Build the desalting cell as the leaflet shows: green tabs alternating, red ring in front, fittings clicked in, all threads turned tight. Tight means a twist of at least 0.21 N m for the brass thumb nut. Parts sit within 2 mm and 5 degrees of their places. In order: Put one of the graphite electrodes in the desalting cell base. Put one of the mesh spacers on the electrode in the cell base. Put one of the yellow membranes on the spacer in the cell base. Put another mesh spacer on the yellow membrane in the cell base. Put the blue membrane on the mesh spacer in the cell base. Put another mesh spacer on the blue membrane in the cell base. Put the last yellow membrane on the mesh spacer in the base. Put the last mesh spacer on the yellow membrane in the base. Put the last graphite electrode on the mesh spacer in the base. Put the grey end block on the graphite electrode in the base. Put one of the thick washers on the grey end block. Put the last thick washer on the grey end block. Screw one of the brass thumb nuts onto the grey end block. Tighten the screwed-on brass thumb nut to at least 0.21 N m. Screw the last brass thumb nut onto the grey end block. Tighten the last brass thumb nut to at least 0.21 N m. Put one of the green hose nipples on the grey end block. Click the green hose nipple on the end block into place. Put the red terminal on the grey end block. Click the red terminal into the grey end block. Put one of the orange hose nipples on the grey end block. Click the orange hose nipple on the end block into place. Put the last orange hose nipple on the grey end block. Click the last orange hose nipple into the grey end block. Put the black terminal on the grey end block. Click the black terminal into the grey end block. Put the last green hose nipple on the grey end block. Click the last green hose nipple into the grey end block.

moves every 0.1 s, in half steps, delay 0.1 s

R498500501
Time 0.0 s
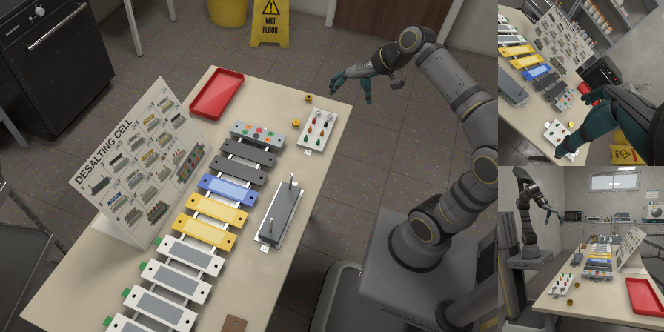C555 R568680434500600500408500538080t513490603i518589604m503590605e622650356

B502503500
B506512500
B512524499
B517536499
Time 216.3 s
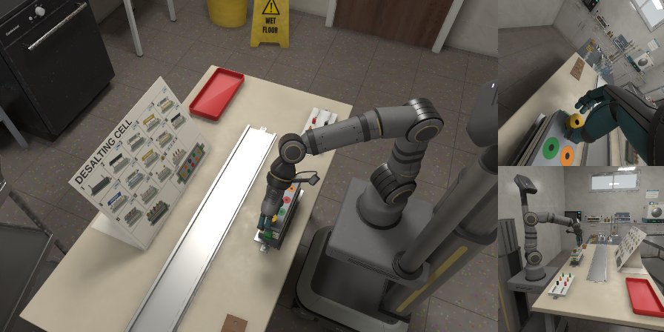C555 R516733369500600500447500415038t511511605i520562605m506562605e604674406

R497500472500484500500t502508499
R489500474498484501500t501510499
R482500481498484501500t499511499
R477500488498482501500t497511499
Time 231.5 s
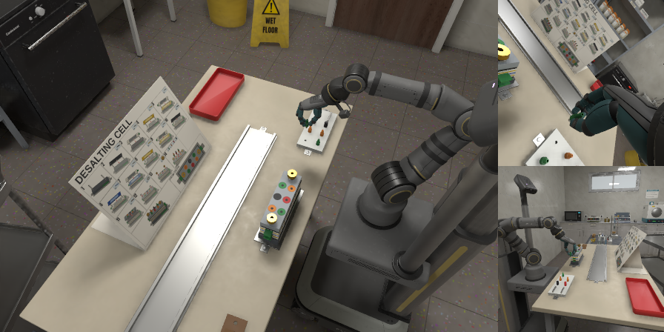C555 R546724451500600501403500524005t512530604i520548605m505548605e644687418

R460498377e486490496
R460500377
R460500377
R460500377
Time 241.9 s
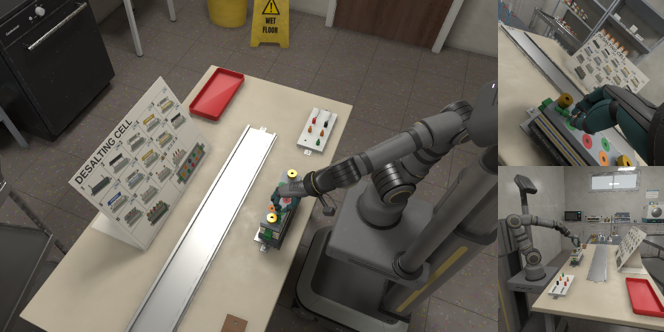C555 R524732378483598492404485523003t513531604i520547605m506547605e630678408

R498502501
hold
R500500500
R501500502
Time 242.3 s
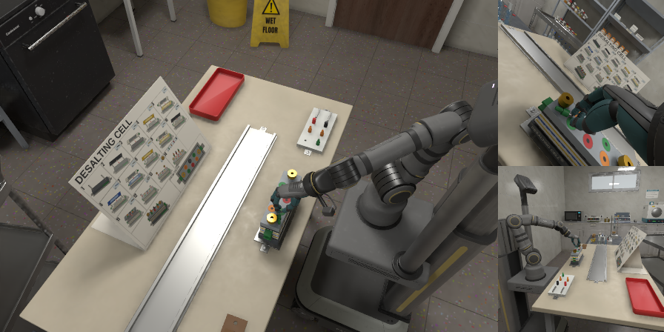C555 R524732378483598492404485523003t513531604i520547605m506547605e629678408

R502500503
R500500504
R499502503
R498504501
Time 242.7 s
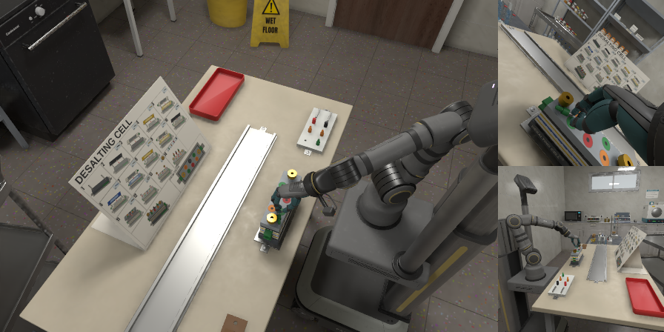C555 R524733379483598492404485523003t513531604i520547605m506547605e630678408

hold
hold
hold
Rt500499500i500501500m500501500
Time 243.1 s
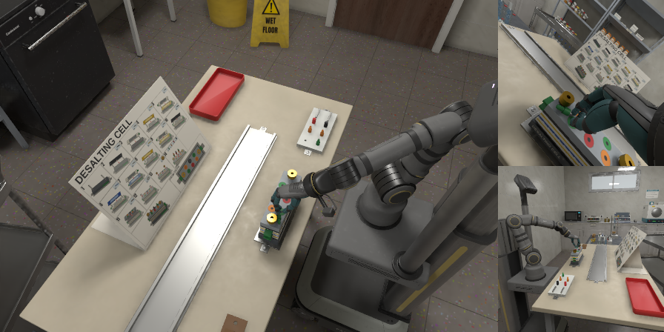C555 R524733378483598492404485523003t513531604i520547605m506547605e630678408

R499504503t500494500i500506500m500506500
R499506503t500493500i500507500m500507500
R498506501
R498502501501500497500
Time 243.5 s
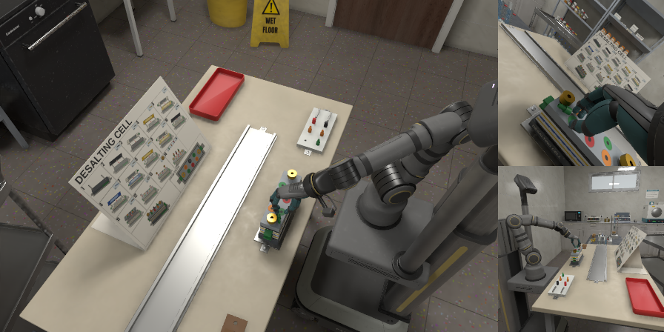C555 R524734379483598492404485523013t513526604i520552605m506553605e630678408

R499490503504500491500
R498478504508500482500
R495470503511500475500
R495468503512500472500
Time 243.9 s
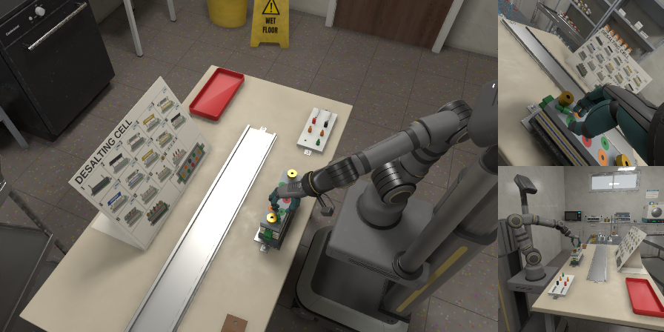C555 R524732379489599495403491523017t513525604i520554605m506554605e628677408

R505472504
R513478506504500491500
R520488507
R518498508
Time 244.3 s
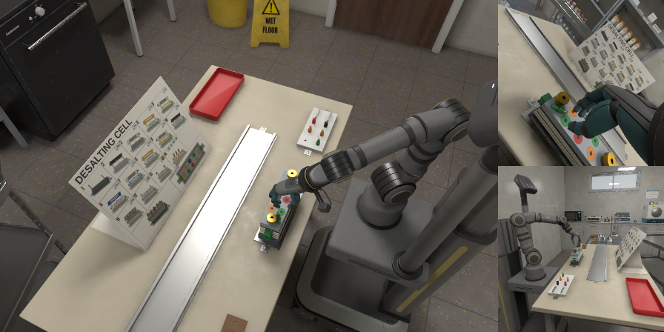C555 R525728379499600500403499523017t513524604i520554605m506554605e623676408

R513510506
R506518503
R501524502
R499526503e494498506
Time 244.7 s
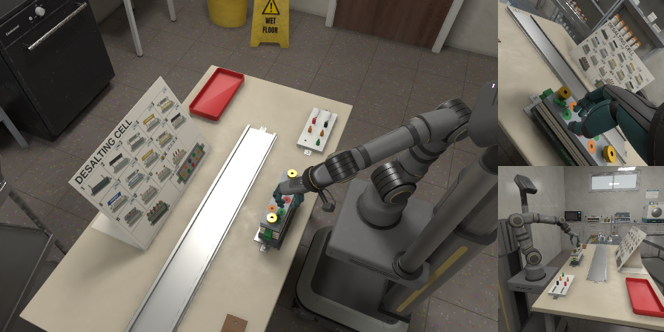C555 R528729380500600500403500523017t513524604i520554605m506554605e626677409

R499518503
hold
R499490503
R498476501
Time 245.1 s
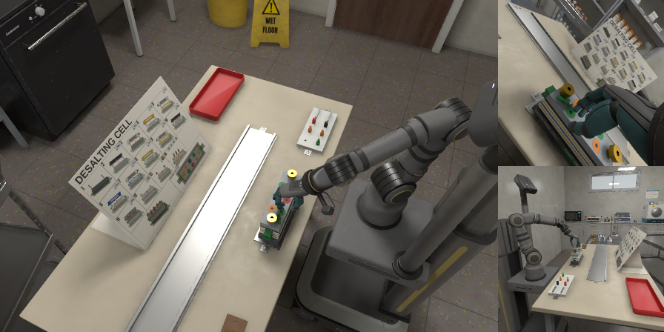C555 R528732380500600500403500523017t513524604i520554605m506554605e625676409

R498472501
R497476499
R485484497
R472496496
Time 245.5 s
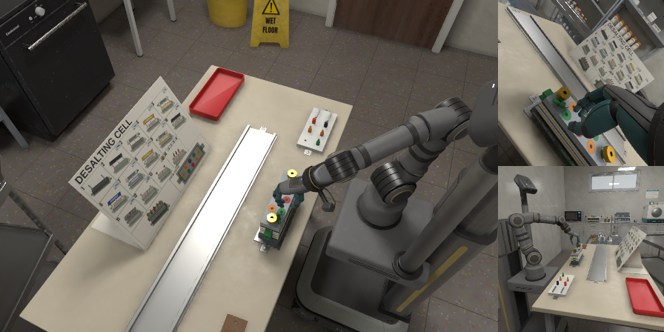C555 R528728380499600500403500523017t513524604i520554605m506554605e625677410

R475518496
R486538499
R497540502
R498530501
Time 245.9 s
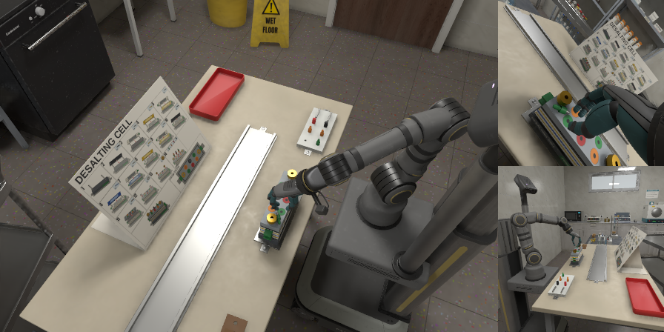C555 R524731379500600500403500523017t513524604i520554605m506554605e622675408

R498516501500500500500
hold
R499500503
hold
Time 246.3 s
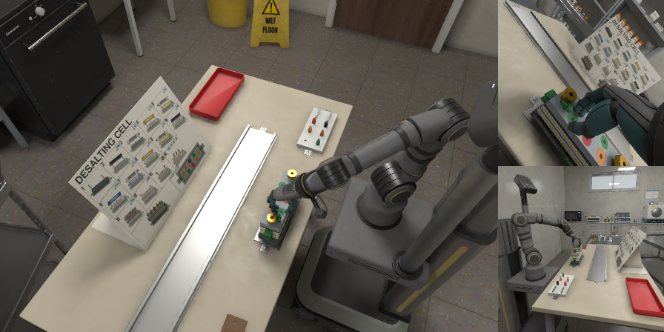C555 R524734379500600500403500523017t513524604i520554605m506554605e621675408

hold
R499500503t500503500i500498500m500497500
R498502501t500505500i500495500m500495500
Rm500495500
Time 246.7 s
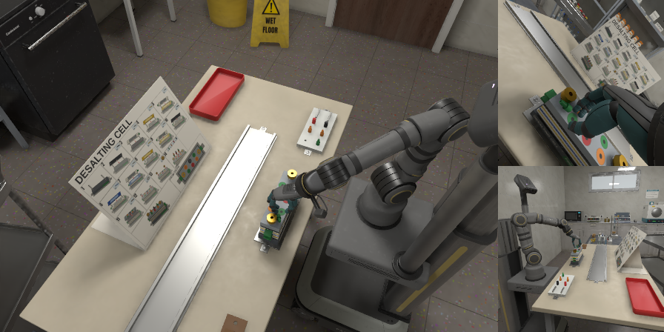C555 R524734379500600500403500523015t513526604i520553605m506553605e621675408

Rt500505500i500495500m500495500
Rt500503499i500499499m500498499
R501500502t500507498i500497499m500496498
R501496502t501509497i499496499m499496498
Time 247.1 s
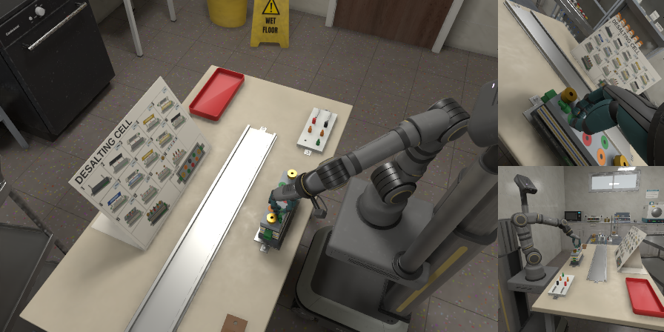C555 R524734379500600500403500523005t513530604i520549605m506548605e621675408

R499492503t501508497i499496499m499496498
R499492503t500496502i500501501m500501502
Rt499496501m500502501
Rt500497501i500501500m500501501
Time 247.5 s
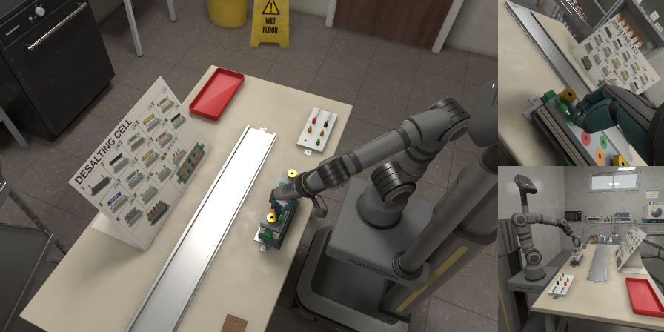C555 R524733379500600500403500523000t513535603i519547605m505546605e621675408

Rt500497501i501500500m500501500
hold
R498498501
R498488501
R498480501
R501480502
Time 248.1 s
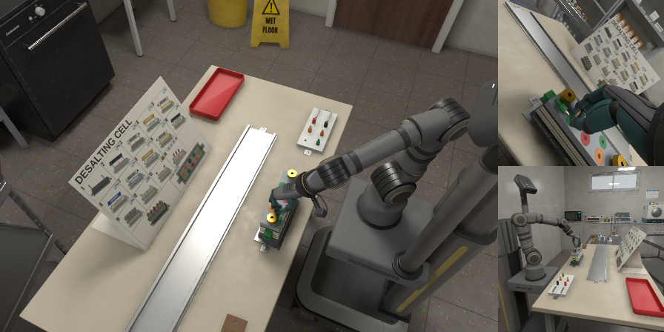C555 R524733379500600500403500523003t513531604i520547605m505547605e621675408

hold
hold
hold
hold
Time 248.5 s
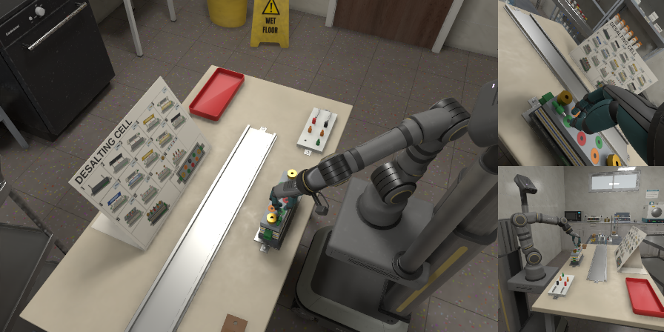C555 R524730379500600500403500523003t513531604i520547605m505547605e622675408

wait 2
Rt500499500i500502501
Rt499491502i499512503m500494494
Rt500477503i499524503m499487480
Rt500469501i494531500m500488466
Rt501471498i495528497m500496466
Rt501478496i496519495m501501479
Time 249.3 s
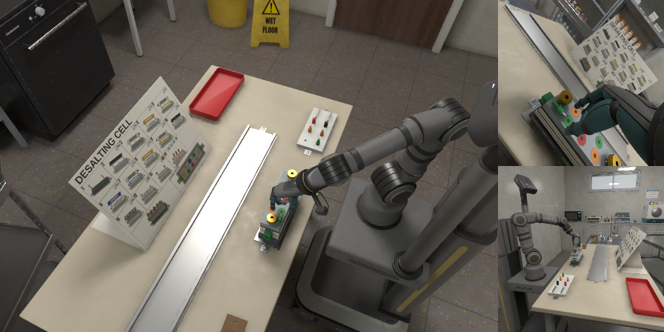C555 R524730379500600500403500523027t512512607i519570608m504535585e622675408

Rt500487497i496510497
Rt500493498m500501497
Rm500501498
Rt500503501i500497501
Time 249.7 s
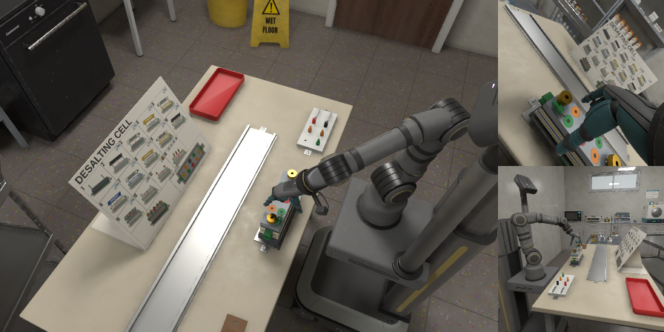C555 R524730379500600500403500523057t513491604i513587605m505536564e622675408

R497498499492506502500t500509501i500490501
R496498498483510507500t500511501i500488501
R498498497476514510500t500512500i500489500
R500498496469518511500t500510500i500490500
